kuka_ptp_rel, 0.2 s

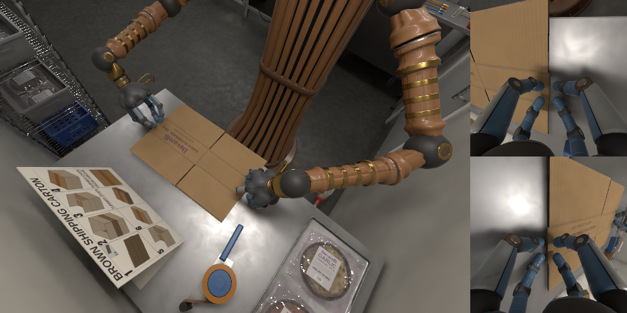R joints 79 50 -89 93 87 -83 -32, 607 -336 909, 2 61 -79, 72 54 43, 32, tips 0 -26 179, 26 0 179, 0 26 179, -25 0 179. L joints 59 61 -100 102 76 -73 -3, 624 171 905, -1 -38 -93, -69 68 -26, 31, tips 0 25 178, 26 0 178, 0 -26 178, -26 0 178. Torso joints 453. Base. Camera 904 208 1700, -41 -18 -89, -56 82 9

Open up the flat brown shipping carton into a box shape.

R: PTP_REL {A1 -0.26, A2 -0.44, A3 -0.22, A4 0.49, A5 -0.55, A6 0.30, A7 0.72}
R: GRIP(32.1)
L: PTP_REL {A1 -0.77, A2 -0.43, A3 -0.06, A4 -0.14, A5 -0.60, A6 0.18, A7 0.70}
L: GRIP(32.3)
